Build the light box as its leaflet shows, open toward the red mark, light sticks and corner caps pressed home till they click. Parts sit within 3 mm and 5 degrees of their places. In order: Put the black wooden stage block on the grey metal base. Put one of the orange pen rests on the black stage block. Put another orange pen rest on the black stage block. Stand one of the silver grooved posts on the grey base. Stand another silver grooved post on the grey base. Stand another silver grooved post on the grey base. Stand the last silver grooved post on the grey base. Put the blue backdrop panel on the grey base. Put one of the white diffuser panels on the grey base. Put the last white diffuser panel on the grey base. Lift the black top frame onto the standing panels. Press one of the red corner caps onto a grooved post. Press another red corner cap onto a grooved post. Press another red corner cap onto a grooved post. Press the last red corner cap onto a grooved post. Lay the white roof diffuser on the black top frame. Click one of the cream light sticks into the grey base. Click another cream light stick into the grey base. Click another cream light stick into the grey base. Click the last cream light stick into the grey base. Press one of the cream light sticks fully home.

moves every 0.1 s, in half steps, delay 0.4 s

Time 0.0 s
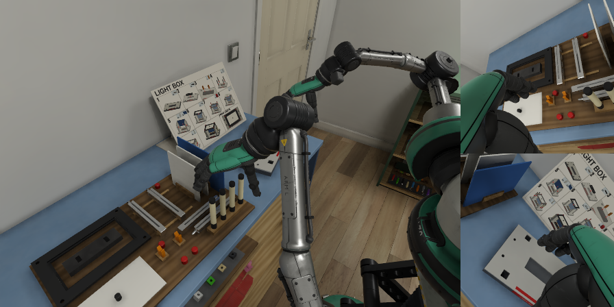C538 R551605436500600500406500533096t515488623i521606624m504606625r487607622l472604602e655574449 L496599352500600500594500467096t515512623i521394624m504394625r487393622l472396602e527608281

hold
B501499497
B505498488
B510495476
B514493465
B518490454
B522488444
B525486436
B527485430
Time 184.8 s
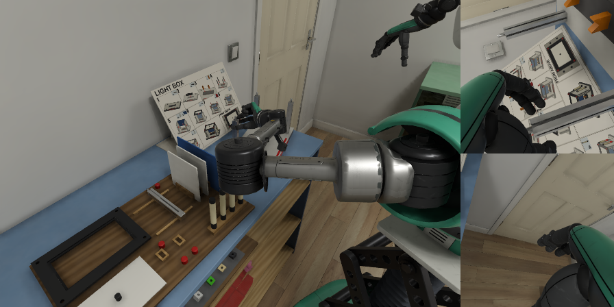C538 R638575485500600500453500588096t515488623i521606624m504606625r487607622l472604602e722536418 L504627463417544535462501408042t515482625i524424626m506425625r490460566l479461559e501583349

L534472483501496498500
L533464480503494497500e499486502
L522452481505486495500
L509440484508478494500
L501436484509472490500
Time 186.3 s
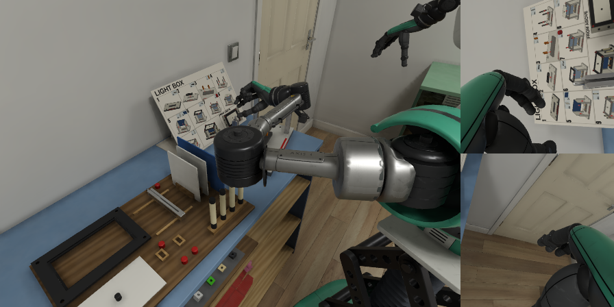C538 R638575485500600500453500588096t515488623i521606624m504606625r487607622l472604602e722536419 L504604447416555504509520403042t516482625i524424626m506425625r490460566l479461559e501577350

L462496464512470489500e496494486
L461496462511470491500
L461494462511470491500
L463494462511470491500
L463496462511470491500
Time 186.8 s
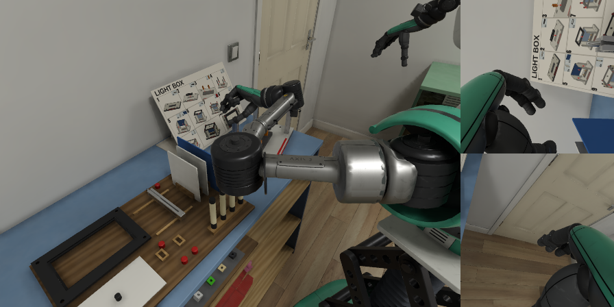C538 R638575485500600500453500588096t515488623i521606624m504606625r487607622l472604602e722536418 L494603436424564488538528412042t516482625i524424626m506425625r490460566l479461559e500579345

L463498462511470491500
L461498462512468489500
L463500462512468489500
L464504465511470491500
L464506467511470491500
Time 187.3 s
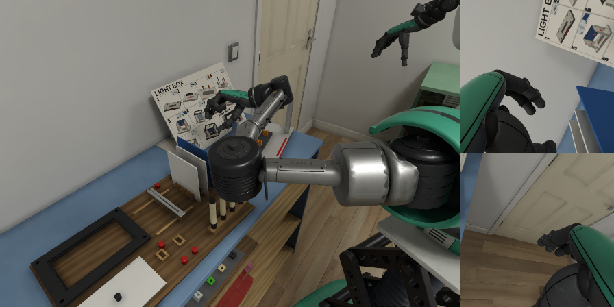C538 R638575485500600500453500588096t515488623i521606624m504606625r487607622l472604602e722536418 L485603425435572475563532429042t516482625i524424626m506425625r490460566l479461559e499578341

L465508471511470491500
L463508471511470491500e500494492
L461510468512470489500
L462508466512470489500
L461512468511470491500
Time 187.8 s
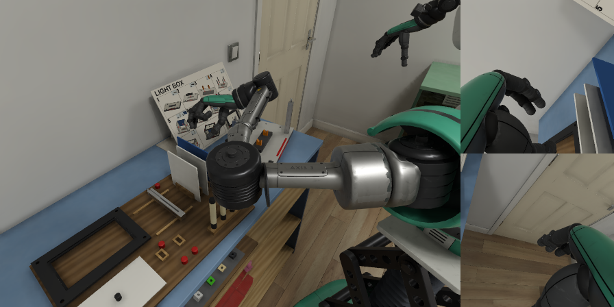C538 R638575485500600500453500588096t515488623i521606624m504606625r487607622l472604602e722536418 L475604415451581467583531454042t516482625i524424626m506425625r490460566l479461559e498578337

L461510470511470491500
L463510471512470489500
L463510469512470489500
L464510467511470491500
L464510467511470491500
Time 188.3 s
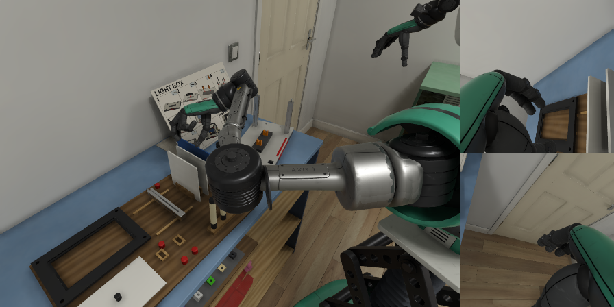C538 R638575485500600500453500588096t515488623i521606624m504606625r487607622l472604602e722536419 L465607407469589465595526483042t516482625i524424626m506425625r490460566l479461559e498578334

L464510467511470491500
L464510467511470491500
L465512469511470491500i500501500
L469520477512470489500
L475530485512470489500t500499500i500502500
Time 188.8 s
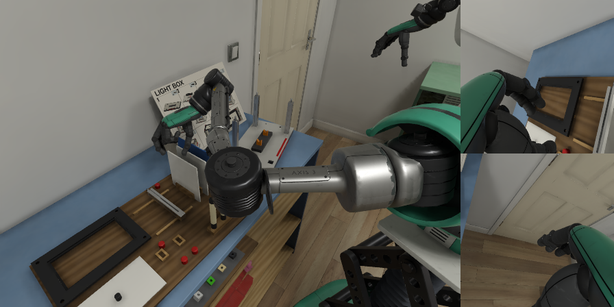C538 R638575485500600500453500588096t515488623i521606624m504606625r487607622l472604602e722536418 L456611399488594469598516512042t516482625i524424626m506425625r490460566l479461559e498579332

L483538493511470491500i500501500m500501500
L488542497511472491500i500501500m501500500e500506515
L488544499511472491500t499499500m500501500
L485546500511470491500i500501500
L487548501513470491500t500498500m500502500
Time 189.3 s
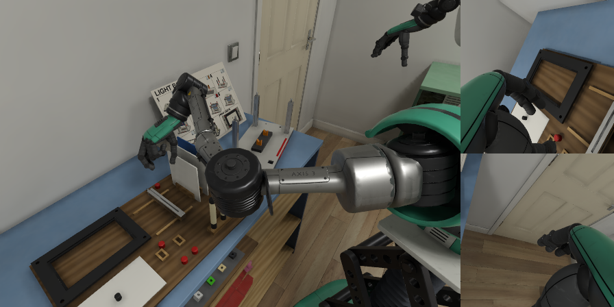C538 R638575485500600500453500588096t515488623i521606624m504606625r487607622l472604602e722536418 L448617393506597478591504541041t516481625i524426626m506425625r490460566l479461559e498580333

L487550501513470491500i500501500
L489550501511472491500
L491552502509476492500
L495560505505484495500
L498568508502492499500
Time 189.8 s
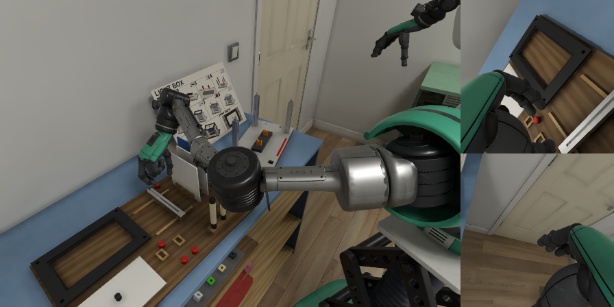C538 R638575485500600500453500588096t515488623i521606624m504606625r487607622l472604602e722536418 L446629393519598492576490564038t515480625i524427626m506427625r490460566l479461559e499583338

L500566508502496501500
L498554508
L498534506
L499516502
L500504500
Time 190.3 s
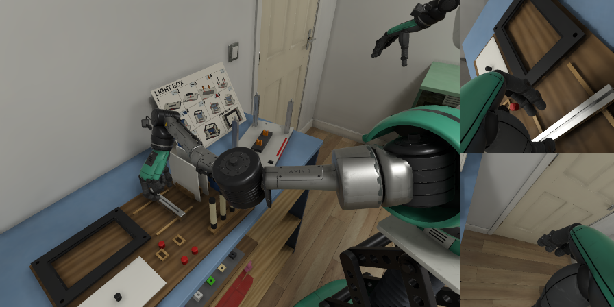C538 R638575485500600500453500588096t515488623i521606624m504606625r487607622l472604602e722536418 L444646395525597501564483574037t515479625i524427626m506427625r490460566l479461559e502588345

hold
hold
hold
L500502500
L500506500t500499500i500501500
L500514500m500501500
